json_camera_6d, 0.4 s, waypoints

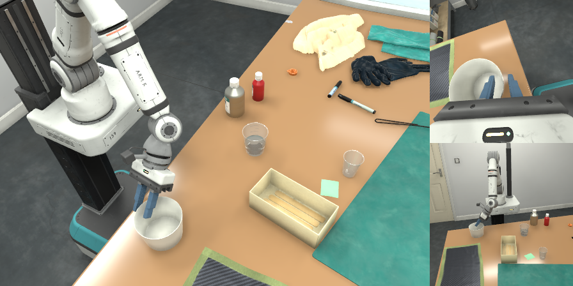R -183 170 904, -28 94 19, -77 -34 55, 29. Camera 832, -7 -68 -73
{"arm": {"position": [-0.183, 0.170, 0.904], "rotation": [-0.580, -0.005, -0.815, -0.766, -0.339, 0.547], "gripper": 0.029}}

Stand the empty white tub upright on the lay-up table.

{"arm": {"position": [-0.179, 0.122, 0.870], "rotation": [-0.574, -0.007, -0.819, -0.767, -0.344, 0.541], "gripper": 0.045}}
